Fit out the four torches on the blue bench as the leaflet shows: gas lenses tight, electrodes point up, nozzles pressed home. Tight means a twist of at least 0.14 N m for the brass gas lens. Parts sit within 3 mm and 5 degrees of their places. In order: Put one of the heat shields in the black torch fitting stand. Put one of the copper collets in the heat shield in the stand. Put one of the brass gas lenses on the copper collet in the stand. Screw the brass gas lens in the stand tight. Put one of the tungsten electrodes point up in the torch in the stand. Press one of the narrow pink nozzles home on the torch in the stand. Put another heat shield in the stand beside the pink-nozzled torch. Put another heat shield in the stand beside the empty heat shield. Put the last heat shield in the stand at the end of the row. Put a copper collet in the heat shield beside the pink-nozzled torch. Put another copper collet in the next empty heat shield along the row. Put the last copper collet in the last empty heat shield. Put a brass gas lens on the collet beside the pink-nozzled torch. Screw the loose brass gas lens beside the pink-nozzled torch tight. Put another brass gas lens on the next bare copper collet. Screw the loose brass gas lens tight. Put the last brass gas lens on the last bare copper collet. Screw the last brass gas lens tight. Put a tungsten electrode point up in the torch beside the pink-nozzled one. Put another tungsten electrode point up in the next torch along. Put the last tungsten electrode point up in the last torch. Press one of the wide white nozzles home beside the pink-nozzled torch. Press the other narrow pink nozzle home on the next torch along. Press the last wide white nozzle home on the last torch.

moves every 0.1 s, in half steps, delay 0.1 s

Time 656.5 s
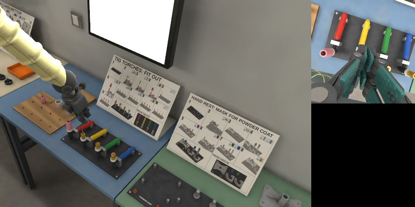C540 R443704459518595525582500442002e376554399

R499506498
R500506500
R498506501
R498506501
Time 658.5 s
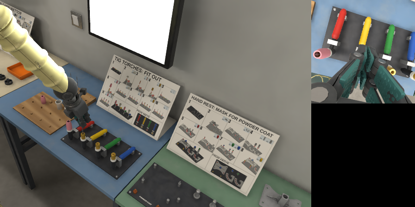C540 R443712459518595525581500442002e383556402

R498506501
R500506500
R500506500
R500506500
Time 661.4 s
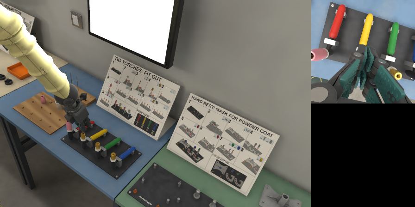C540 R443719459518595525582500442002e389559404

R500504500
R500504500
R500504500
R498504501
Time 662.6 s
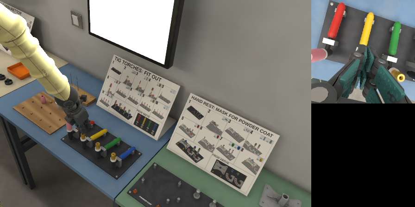C540 R443721459518595525582500442002e391560405

hold
hold
hold
R498500501500500500516
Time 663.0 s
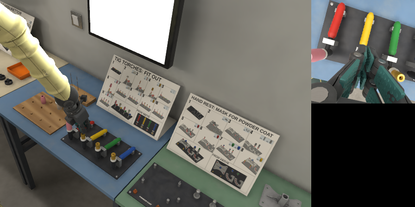C540 R443721459518595525582500442002e392560405

hold
hold
hold
hold
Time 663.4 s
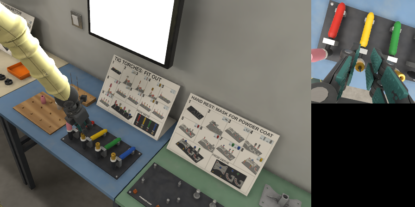C540 R442721459518595525582500442022e392560405

hold
hold
Re507500491
hold
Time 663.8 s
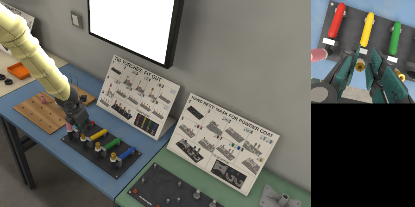C540 R442721459518595525581500442022e392560405

Re511500485
hold
Re512500487
hold
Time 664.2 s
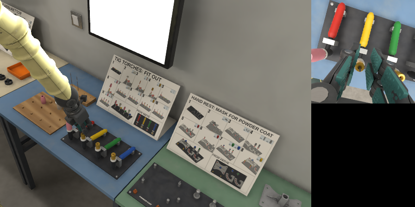C540 R443721459518595525581500442022e394560402

Re511502485
hold
Re513502484
hold
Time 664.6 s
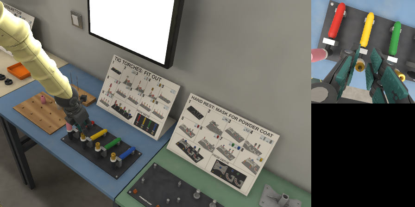C540 R442721459518595525582500442022e396561399

Re513502484
R500500500e516504481
Re515504479
R500496500e514502480
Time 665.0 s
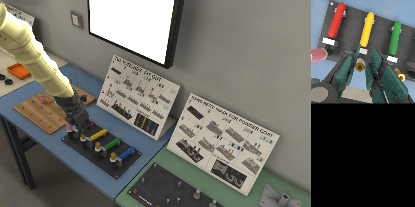C540 R443721459518595525582500442022e399561396

R498486501
R498472501e498492462
R499454503
R497446508
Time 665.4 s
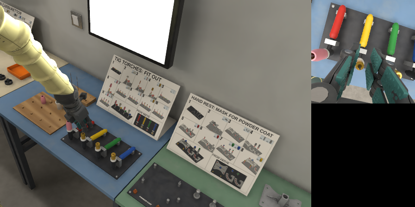C540 R442717460518595525581500442022e400561390

R486452535
R476466565
R468484583
R465496588
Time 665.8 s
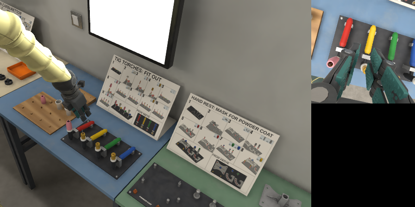C540 R439707469518595525581500442022e397559386

R467498586500500500500
R468498585e492510563
R467498588499500498500e495512560
R468498589
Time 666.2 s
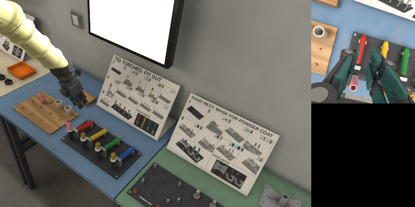C540 R432707488518595524581499442022e393560401

R468496589500500500500
R467496588
R467496588500500500500
R469500587
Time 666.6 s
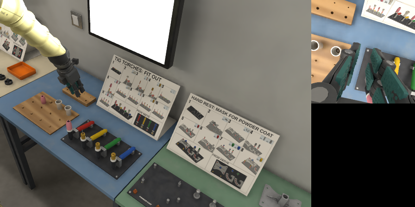C540 R425706508519595523581498442022e390563415

R471502591500500500500
R475504591
R480508591499500498500
R484510587499498498500
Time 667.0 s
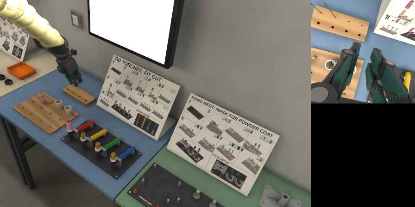C540 R419707528519596522581497441022e386568429

R484510587
R485510589e503540559
R485512589
R486510585
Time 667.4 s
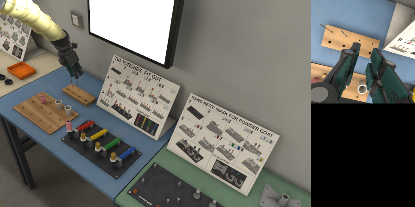C540 R415709547520596521581496442022e385576443

R486512576
R490516562
R496524545
R498530529
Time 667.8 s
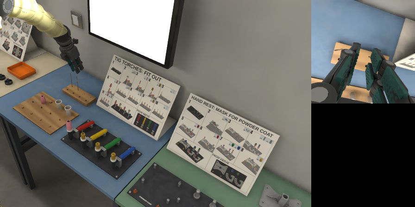C540 R413713563520596521581496442022e384585455

R500528517
R501520508
R501510504
R500504500500500500500
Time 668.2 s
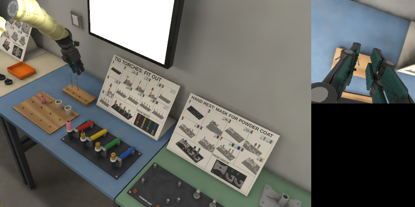C540 R413718567520596521581496442022e384589460

hold
hold
R498504501
R500512500500500500503
R500522500
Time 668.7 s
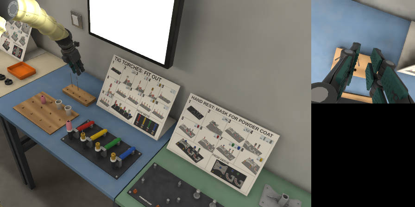C540 R413719567520596521581496442022e384590461

R497528499500500500494
R497526499
R499522498
R499516498
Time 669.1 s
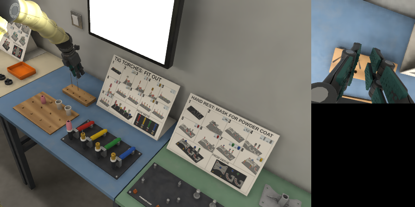C540 R413724567520596521581496442019e384592463

R500512500
R500506500
hold
hold
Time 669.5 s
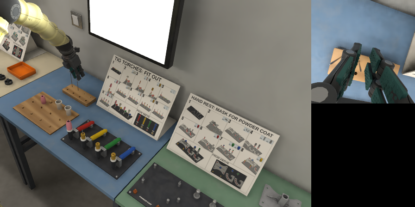C540 R413727566520596521581496442019e384594465

hold
hold
R500500500500500500481
hold
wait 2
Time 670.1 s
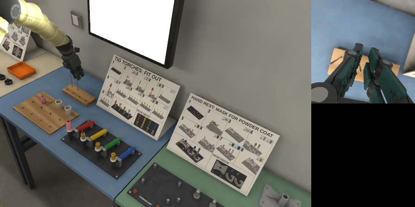C540 R413727566520596521581496442005e384594465

hold
hold
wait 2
R500490500
R498482501
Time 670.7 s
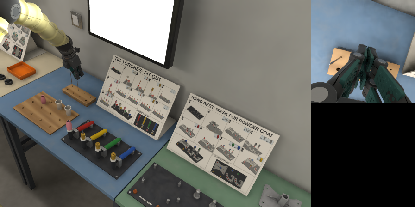C540 R413727566520596521581496442002e384594465

R498478501
R498476501e506490487
R500472500
R500468500
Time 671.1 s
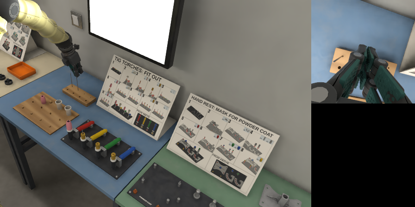C540 R412722567520596521581496442002e384592463

R498464501
R499462498
R502462478
R505464453
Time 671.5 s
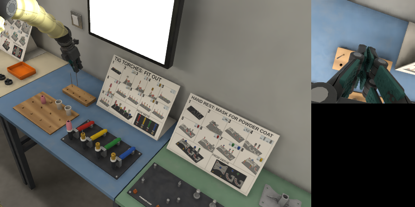C540 R412714566520596521581496442002e384588459

R507468429
R507474414
R510480408501500502500
R510482410e512456431
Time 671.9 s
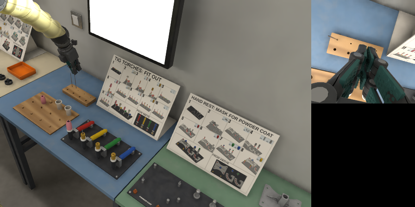C540 R414708550520595522581497442002e383578447

R512482410
R514480409500500500500
R519482411
R527484415
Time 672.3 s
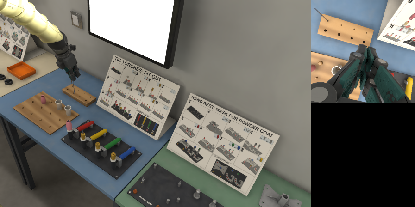C540 R417704530519595524582498442002e385568432

R541486418e532478428
R550486423501502502500
R552486424
R550486423500500500500
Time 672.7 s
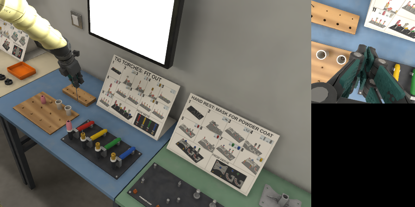C540 R427701512518595524581499442002e391563416

R550484423500500500500
R550484423500500500500
R552486422500500500500
R552486424
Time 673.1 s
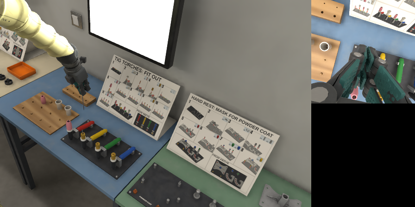C540 R438697495518595525581500442002e397561399

R550488423500500500500e530502418
R550490425
R552492424
R550496425
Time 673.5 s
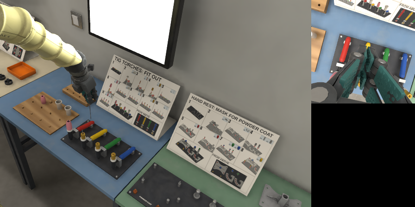C540 R449695478518595526582501442002e404561381

R548498430e519512433
R546500435e504504454
R535502441e454476514
R523498453e421460556
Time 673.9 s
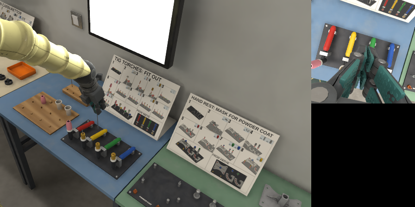C540 R460695462517595526582501442002e407563366

R513496461e427466560
R505498457e437474552
R498504451e438478550
R494506455e444484543
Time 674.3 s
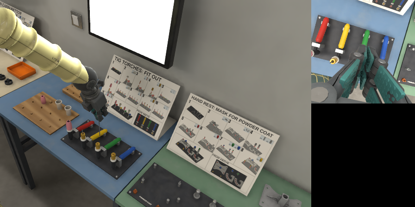C540 R462695452518595526581500442002e393556377

R488504468e457488534
R489500483e471492526
R495500491
hold
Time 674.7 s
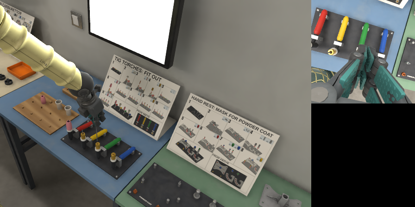C540 R460696446518595525581500442002e383553384

hold
hold
R499502503
R501504502
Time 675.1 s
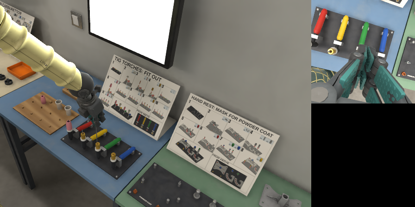C540 R460696446518595525581500442002e383553384

R503506501
R500508500
R498508501
R498506501
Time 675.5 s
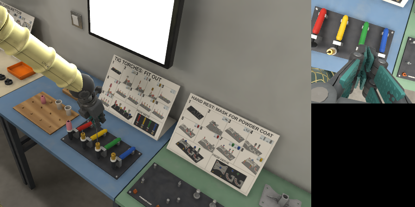C540 R461698446518595525581500442002e384554385

R498506501
R500506500
R500506500
R500506500
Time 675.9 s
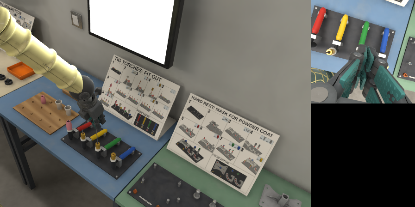C540 R461699446518595525581500442002e385554385

R498506501
R498506501
R500506500
R500506500
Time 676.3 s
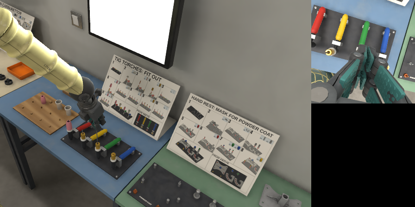C540 R461701446518595525581500442002e387555385

R500506500
R500506500
R498506501
R498506501
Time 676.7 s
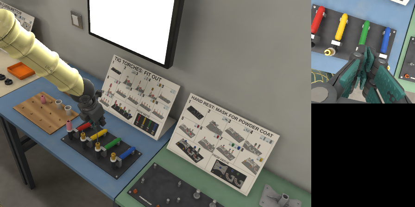C540 R461702446518595525581500442002e388555386

R500506500
R500506500
R500506500
R498504501
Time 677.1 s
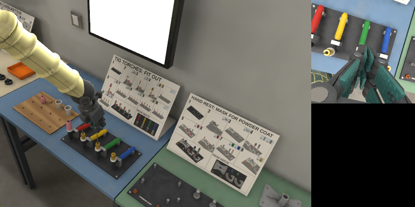C540 R461704446518595525581500442002e389556386

R498504501
R498506501
R500508500
R500506500
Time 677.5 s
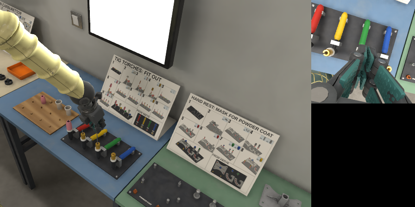C540 R461705446518595525581500442002e390556387

R499506498
R497506499
R498506501
R500506500
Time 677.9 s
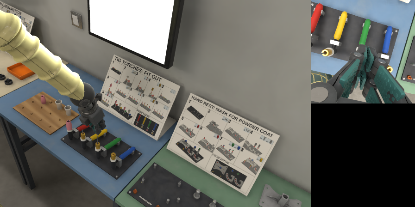C540 R461707446518595526581500442002e392557387

R500506500
R500506500
R498508501
R498508501
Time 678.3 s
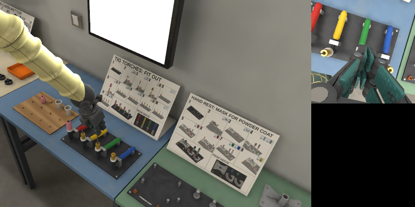C540 R461708446518595525581500442002e393557388

R498506501
R500504500
R500504500
R498506501
